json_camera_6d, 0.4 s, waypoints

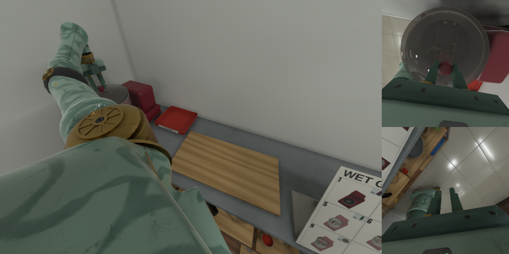R 540 483 147, 0 73 68, 52 58 -63, 22. L -446 -193 651, 0 73 69, 52 -59 62, 31. Base. Head 64 43. Camera 598, 0 -73 -68
{"right": {"position": [0.540, 0.483, 0.147], "rotation": [0.854, -0.354, 0.381, 0.520, 0.582, -0.625], "gripper": 0.022}, "left": {"position": [-0.446, -0.193, 0.651], "rotation": [-0.855, -0.354, 0.379, 0.519, -0.589, 0.619], "gripper": 0.031}, "base": [0.000, 0.000, 0.000], "head": [1.119, 0.752]}

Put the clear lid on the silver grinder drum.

{"right": {"position": [0.540, 0.483, 0.147], "rotation": [0.854, -0.354, 0.382, 0.520, 0.582, -0.625], "gripper": 0.022}, "left": {"position": [-0.445, -0.181, 0.663], "rotation": [-0.855, -0.354, 0.379, 0.518, -0.590, 0.619], "gripper": 0.021}, "base": [0.000, 0.000, 0.000], "head": [1.119, 0.752]}
